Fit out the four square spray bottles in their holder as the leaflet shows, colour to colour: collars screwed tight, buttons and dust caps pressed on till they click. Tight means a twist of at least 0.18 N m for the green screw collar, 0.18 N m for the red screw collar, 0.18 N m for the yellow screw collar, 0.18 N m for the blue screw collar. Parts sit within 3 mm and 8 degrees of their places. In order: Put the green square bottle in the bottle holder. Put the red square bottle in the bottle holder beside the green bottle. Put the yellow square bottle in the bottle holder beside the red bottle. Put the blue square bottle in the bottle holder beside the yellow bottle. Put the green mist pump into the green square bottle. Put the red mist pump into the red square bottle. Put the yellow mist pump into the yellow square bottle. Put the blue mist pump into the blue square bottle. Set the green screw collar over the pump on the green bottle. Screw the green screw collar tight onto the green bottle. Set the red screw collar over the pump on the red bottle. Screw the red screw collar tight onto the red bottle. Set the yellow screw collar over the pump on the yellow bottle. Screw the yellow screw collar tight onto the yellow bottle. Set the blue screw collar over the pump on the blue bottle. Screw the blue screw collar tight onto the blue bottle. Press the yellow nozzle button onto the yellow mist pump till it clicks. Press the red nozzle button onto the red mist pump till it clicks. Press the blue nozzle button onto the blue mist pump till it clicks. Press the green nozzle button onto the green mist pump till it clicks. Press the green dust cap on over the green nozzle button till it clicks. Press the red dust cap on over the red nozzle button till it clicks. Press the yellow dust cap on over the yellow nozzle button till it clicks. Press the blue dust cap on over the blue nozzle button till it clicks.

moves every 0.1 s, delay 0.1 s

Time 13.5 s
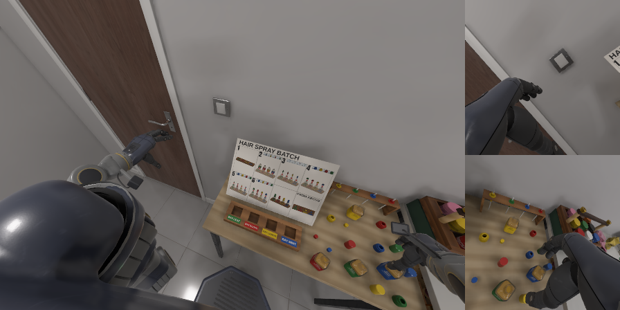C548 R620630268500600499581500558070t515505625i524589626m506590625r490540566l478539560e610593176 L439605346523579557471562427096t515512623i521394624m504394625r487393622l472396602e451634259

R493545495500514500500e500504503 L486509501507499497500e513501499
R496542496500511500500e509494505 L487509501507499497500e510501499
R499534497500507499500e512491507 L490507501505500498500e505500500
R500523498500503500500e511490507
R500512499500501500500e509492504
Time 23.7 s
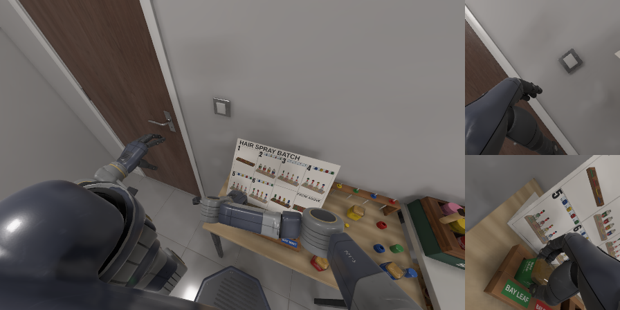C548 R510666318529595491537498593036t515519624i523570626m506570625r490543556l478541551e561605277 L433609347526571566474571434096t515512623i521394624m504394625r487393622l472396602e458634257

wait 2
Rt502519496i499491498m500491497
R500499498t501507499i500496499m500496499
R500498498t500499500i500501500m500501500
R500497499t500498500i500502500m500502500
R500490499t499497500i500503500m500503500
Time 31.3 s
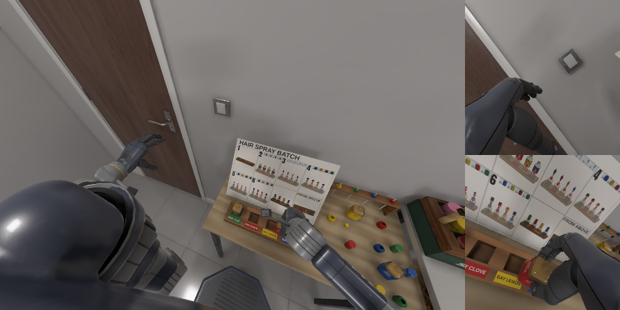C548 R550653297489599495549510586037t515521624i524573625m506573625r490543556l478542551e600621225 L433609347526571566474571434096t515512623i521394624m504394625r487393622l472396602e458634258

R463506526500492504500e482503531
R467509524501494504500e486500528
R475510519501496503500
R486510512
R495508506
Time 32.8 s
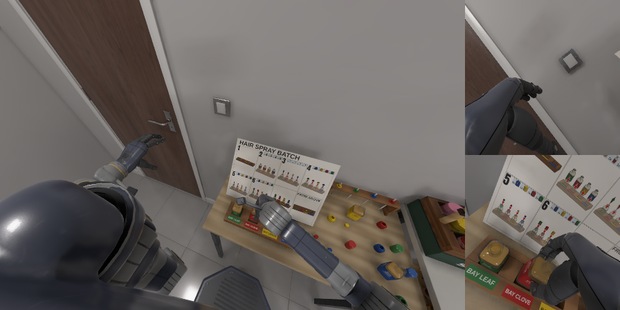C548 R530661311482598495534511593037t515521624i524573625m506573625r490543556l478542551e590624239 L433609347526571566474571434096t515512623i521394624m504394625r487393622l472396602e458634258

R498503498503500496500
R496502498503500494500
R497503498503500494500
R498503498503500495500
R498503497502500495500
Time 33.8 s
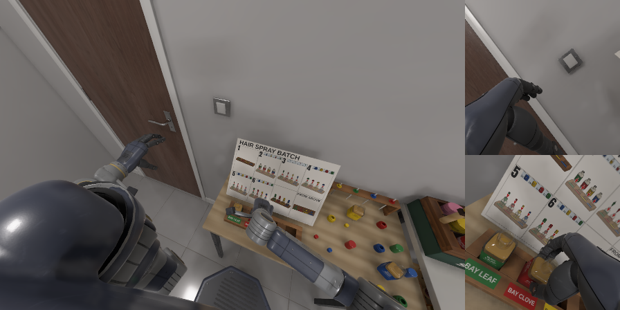C548 R529666311498600503535498594037t515521624i524573625m506572625r490543556l478542551e586625241 L433609347526571566474571434096t515512623i521394624m504394625r487393622l472396602e458634258

hold
R500498499500500500500t501518496i499490498m499492498
Rt500507499i500496499m500497499
R500498499t500499500i500501500m500501500
R500496499t500498500i500502500m500502500
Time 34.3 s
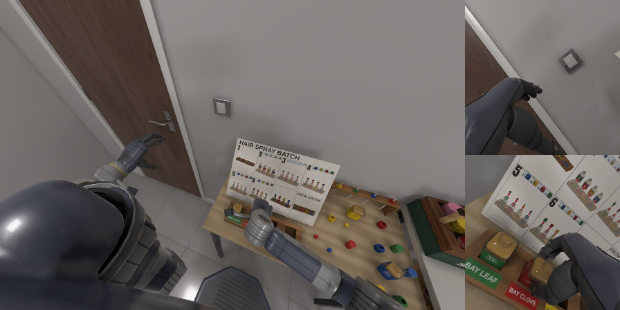C548 R528666311499600503535497594037t515520624i524573626m506573625r490543556l478542551e586625241 L433609347526571566474571434096t515512623i521394624m504394625r487393622l472396602e458634258

R499489499t500498500i500503500m500503500e502497506
R500482498t500497500i500504500m500504500e502496508
R503476498t500491500i500509500m500509500r500498504l500499503e503496507
R508473498500499500500t500487500i500513500m500513500e506495505
R521475496500496499500r500498507l501498506e516494495
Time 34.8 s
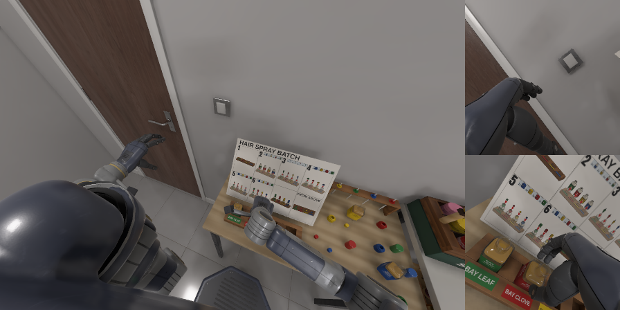C548 R529659311499600504535497594049t515515624i524579626m506579626r490542557l478542551e587624244 L433609347526571566474571434096t515512623i521394624m504394625r487393622l472396602e458634258

R534478495500493498500l500499503e528491484
R544479494500488498500r500500504l500500503e538485476
R549481492500484498500r500500502l500500502e545478470
R551487490500483497500r500500502e547472463
R551491489500483497500e544466458
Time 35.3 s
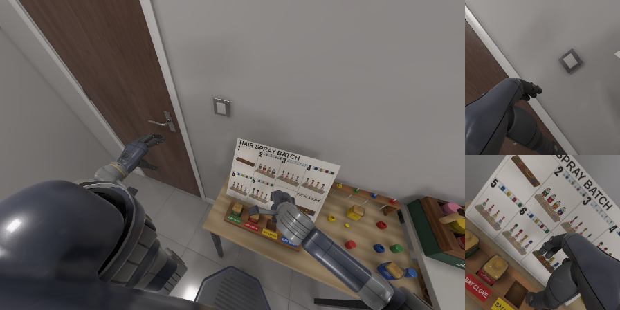C548 R548647309501600504517496598070t515504624i524589626m506589625r490541564l478540557e604617234 L433609347526571566474571434096t515512623i521394624m504394625r487393622l472396602e458634258

R552492488500482497500r500500501l501500501e541459455
R554492489500482497500e537453457
R554494492500482497500e531448463
R553495495500483497500l500499501e525444472
R552498496500483497500
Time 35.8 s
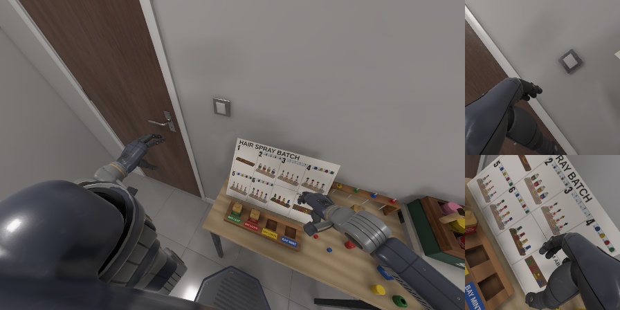C548 R577643304506600506483496598070t515504624i524589626m506589625r490541566l479540559e625593212 L432609347526571566474571434096t515512623i521394624m504394625r487393622l472396602e457634258

R550500497500483498500
R549501500501484498500
R548501503501485497500
R547503505501484497500
R547504507500482497500
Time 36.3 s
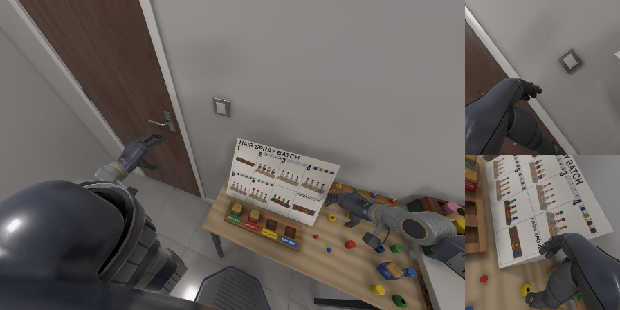C548 R605643304510599508454497589070t515504624i524589626m506589625r490540566l479539560e631570206 L433609347526571566474571434096t515512623i521394624m504394625r487393622l472396602e457634258

R547506511500482497500
R546509515501482497500
R544512516501484498500
R543514516500488498500e498508539
R535513513500493498500e498503536
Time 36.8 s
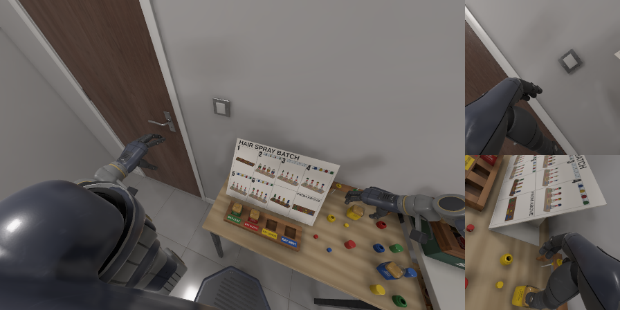C548 R631648311510599513428498569070t515504624i524589626m506589625r490540566l479539560e629582216 L432609347526571566474571434096t515512623i521394624m504394625r487393622l472396602e457634258

R523511509500497498500
R511508504
R504502500
hold
R500499499
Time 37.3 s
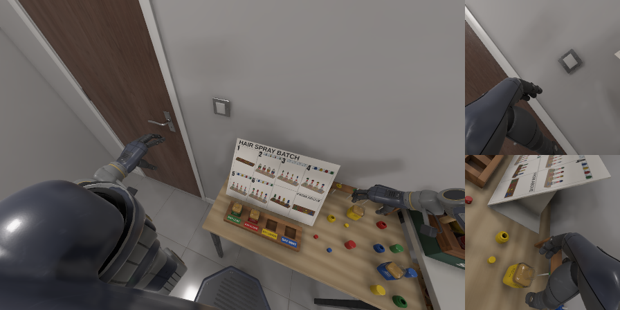C548 R642653316511599513423500564070t515504624i524589626m506589625r490540566l479539560e628583228 L432609347526571566474571434096t515512623i521394624m504394625r487393622l472396602e457634258

Rt500501500m500499500
R499506499500499500500t500505500i500496500m500495500
R498516499500497500500
R498523499500496500500t500505500i500496500m500495500
R497525500500496499500t500504500i500496500m500496500
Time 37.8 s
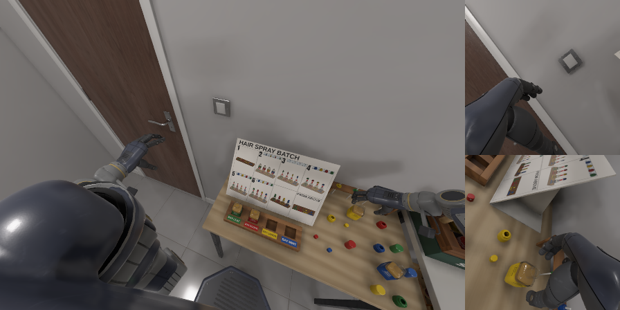C548 R643656316511598514422500563063t515508624i524586626m506585625r490540566l479539560e627585229 L432609347526571566474571434096t515512623i521394624m504394625r487393622l472396602e457634258

R498522500501496499500t500502500i500499500m500499500
R499518499501496500500t500509500i500496500m500496499r500500499l500501498
R500513499500498500500t500503500i500498500m500498500r500499500l501500500
R500508499500499499500t501510499i500494499m500494499r500500498l500500498
R499504499t500497500i500499500m500501500r500500501l500500501
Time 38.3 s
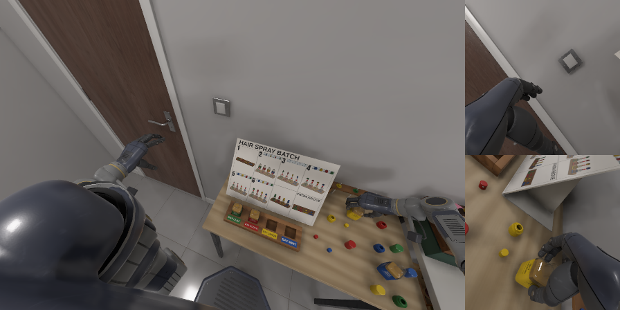C548 R642667316510598515418500558050t515516624i524581626m506580625r490540565l479539559e624591235 L432609347526571566474571434096t515512623i521394624m504394625r487393622l472396602e457634258

Ri500501500
hold
hold
Rt500501500i500499500m500499500
R500500500t500510500i500491500m500491500
R500501501t500512500i500488500m500488500
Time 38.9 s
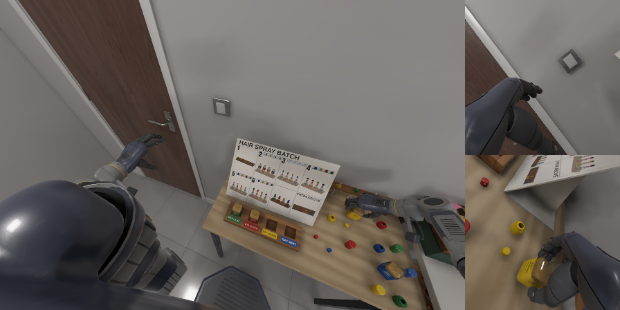C548 R642669316511598515418500557052t515513624i524581625m506581625r490540566l478539560e623591236 L432609347526571566474571434096t515512623i521394624m504394625r487393622l472396602e457634258

R500501501t500507500i500492500m500492500
R499501500t500504499i500499499m500500499r500500499l500500499
Rt501514497i499497499m500497498r500500497l501500497
Rt502522494i499493498m500493497
Rt502520495r500500497l501501497
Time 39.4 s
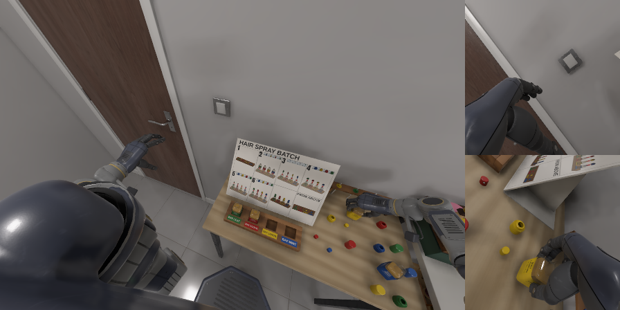C548 R643669317511598515418500557038t515520624i524573625m506574625r490540565l479539558e623592237 L432609347526571566474571434096t515512623i521394624m504394625r487393622l472396602e457634258

R499500500t502521495i499489498m500489498r500500497
Rt502520495r500500497l500500498
Rr500500497l500500498
R499499499m499490497r500500497l500500498
R498493498e504494497
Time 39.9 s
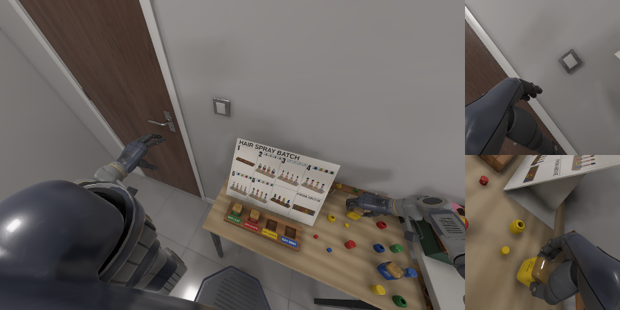C548 R643669317511598515418500557037t515522624i524573625m507573625r490540560l479540554e623592237 L432609347526571566474571434096t515512623i521394624m504394625r487393622l472396602e457634258

R495487495t501517497i499491499m499492498r500501498l500501498
R487482490500499501500t500515497i499492499
R477480484t500514497i499493499m500493498r500501498l500501498
R467479481500498502500t501517496i499492498m500492498r499501499l500501499
R459481479499497503500t501519495i499491498m500491497e505494468
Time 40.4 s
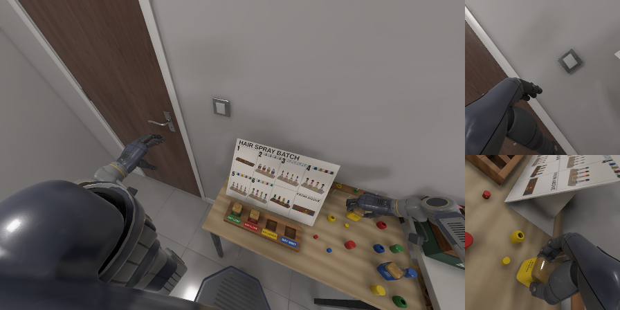C548 R637663313510598515417500556037t515521624i523573625m506573625r490541557l478541552e626589227 L432609347526571566474571434096t515512623i521394624m504394625r487393622l472396602e457634257

R454484481499496503500t501521495i499490498m500490497r500502499e504492473
R451487484499496503500
R449490487499496504500r500501499
R448493490499496504500e499501491
R448494493499496503500e500499497
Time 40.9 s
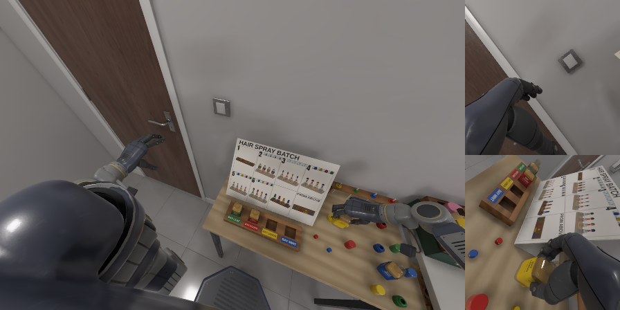C548 R612655303504599514414496551037t515521624i523573625m506573625r490543556l478542551e627587212 L432609347526571566474571434096t515512623i521394624m504394625r487393622l472396602e457634258

R448494494499496503500e500500502
R448496497499496504500e500502507
R449499501499496504500e499505513
R450502502499496504500e498506517
R451504501499496503500e498506518
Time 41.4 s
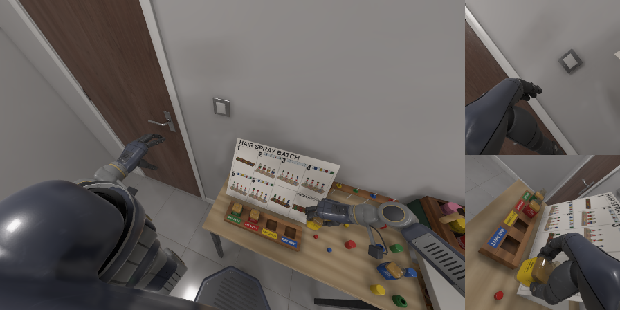C548 R584654301497599511411492544037t515521624i523573625m506573625r490543556l478542551e627587214 L432609347526571566474571434096t515512623i521394624m504394625r487393622l472396602e457634258

R450504501499496503500e497507522
R449503503500497503500e495508525
R453504503500497503500e494508526
R460506503500498502500e493508523
R473507502500499501500e494507517
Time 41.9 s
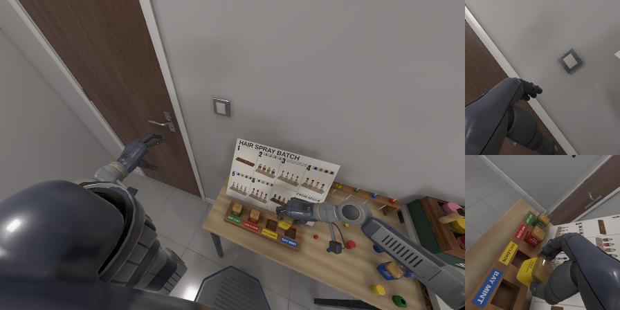C548 R557657303491599509409488538037t515521624i523573625m506573625r490543556l478542551e625591227 L432609347526571566474571434096t515512623i521394624m504394625r487393622l472396602e458634258

R484507500e495506510
R493504499e497504504
Re499501501
hold
hold
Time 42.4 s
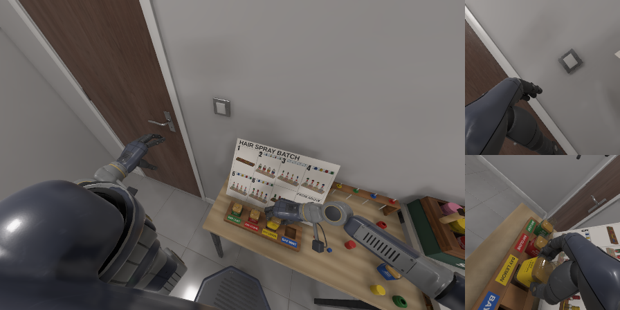C548 R548660303490599509408487538037t515521624i523573625m506573625r490543556l478542551e623593232 L432609347526571566474571434096t515512623i521394624m504394625r487393622l472396602e457634258

hold
hold
R500500499501500501500
R501502499503500501500
R502504499503500501500
R502504499502500501500
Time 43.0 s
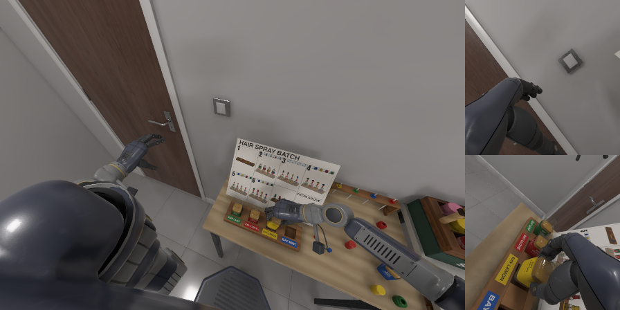C548 R548661304489599512408485537037t515521624i523573625m506573625r490543556l478542551e623595230 L432609347526571566474571434096t515512623i521394624m504394625r487393622l472396602e458634258

R503504500
R501504499501500499500
R497503498502500495500
R495503497503500493500
R495503498503500493500
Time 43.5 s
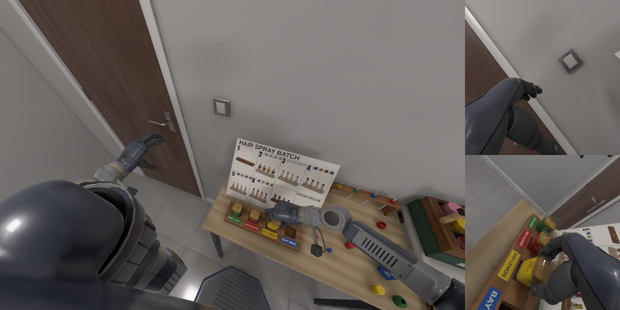C548 R549663304493599515408488537037t515521624i523573625m506573625r490543556l478542551e622596230 L432609347526571566474571434096t515512623i521394624m504394625r487393622l472396602e457634258

R496504498502500495500
R497505498502500496500e501495508
R497505498502500496500
R497504498502500496500
R497504498502500496500
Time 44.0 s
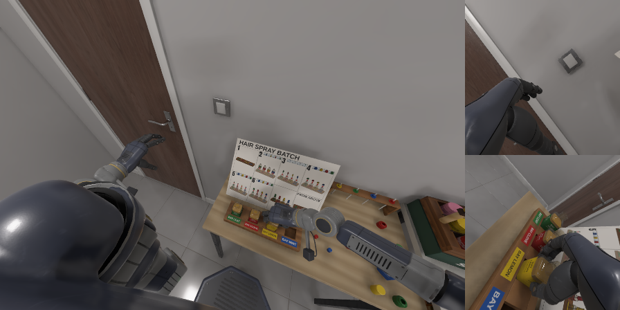C548 R547666303502598518407495537037t515521624i523573625m506573625r490543556l478542551e623593234 L432609347526571566474571434096t515512623i521394624m504394625r487393622l472396602e457634258

R497503499
R498501499501500499500
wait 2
R500500499t501515497i500493499m500493498
R500499499t500504500i500498500m500498500
Rt500499500i500501500m500501500
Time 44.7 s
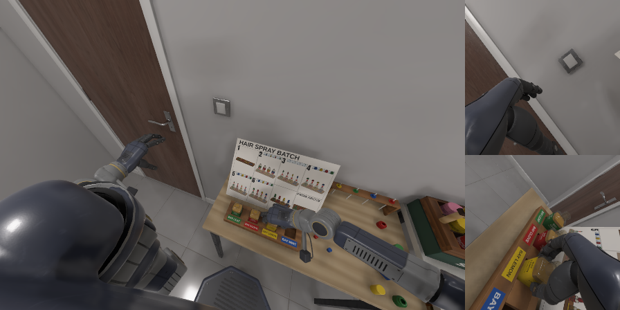C548 R547667303505598520407497537037t515521624i523573625m506573625r490543556l478542551e622594235 L432609347526571566474571434096t515512623i521394624m504394625r487393622l472396602e457634258

R499498499t500498500i500502500m500502500
R499491499t500497500i500503500m500503500
R500482499t500495500i500504500m500504500r500500501e504489503
R502473499t500487500i500512500m500512500r500499502l500500503
R504466498500501500500t500487500i500512500m500512500r500498506l500498505
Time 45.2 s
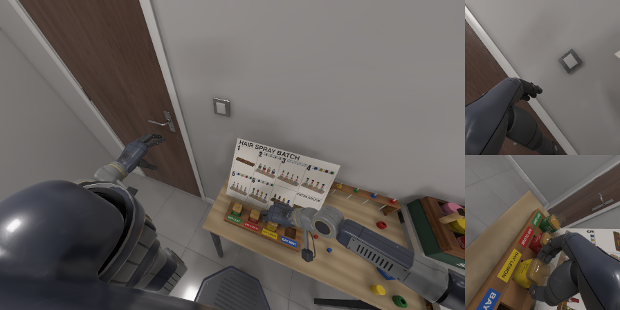C548 R547662303505598520407497537048t514516625i524578626m506578625r490543556l478542551e623592235 L432609347526571566474571434096t515512623i521394624m504394625r487393622l472396602e458634258

R513468494499503500500r500499504l501497504
R524473490498505501500r500497504l501498504
R534478486498508502500t501499500i500501500r500498503l501499504
R542483482498509502500r500499503l500500503
R545487481498510502500e506482453
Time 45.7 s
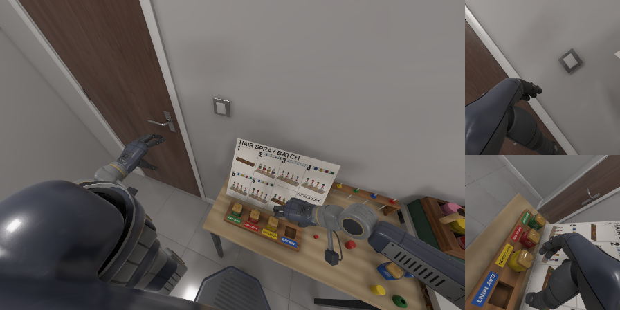C548 R559647298505598518411496546070t515504625i524589626m506589625r490539563l479539558e629582225 L432609347526571566474571434096t515512623i521394624m504394625r487393622l472396602e458634258

R545490481497511501500r500501502
R545495481497511501500
R545498481497510502500
R546501481497510502500e491496462
R547502481497511501500e490496467
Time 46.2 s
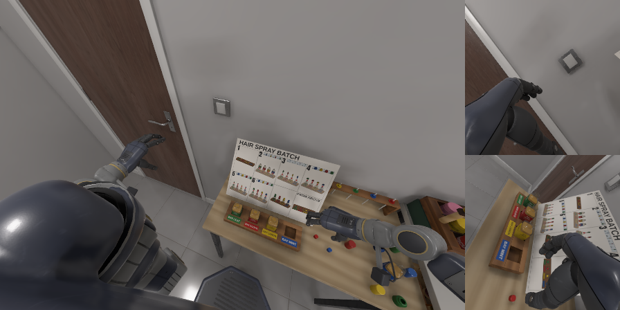C548 R584643288504599512422496562070t515504625i524589626m506589625r490540566l478539559e629576199 L433609347526571566474571434096t515512623i521394624m504394625r487393622l472396602e457634258

R547503481497511501500e489499470
R546504481497510502500e490499476
R545505481497510502500
R545506481497511501500
R545506479497511501500e492501486
